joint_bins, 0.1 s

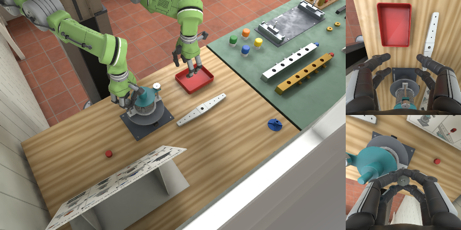R joints -17 -10 92 16 138 122 -137, 512 -69 173, 0 0 -100, 37 -93 0, 0, tips 19 -5 144, 18 6 145, -18 4 144, -18 -5 145. L joints 2 -16 79 45 127 138 -55, 503 210 170, 0 0 -100, 100 -1 0, 55, tips 18 36 146, 18 -36 146, -18 -36 146, -18 35 146. Torso joints 844. Base. Camera 1017 -221 901, -42 30 -85, 58 81 0

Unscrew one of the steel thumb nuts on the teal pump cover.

128 128 126 129 128 127 131 0 128 128 128 128 130 130 128 129 129 128 127 130 128 129 127 128 129 127 129 99 128 124 128 128 132 128 128 132 128 128 124 128 128 128 128 128
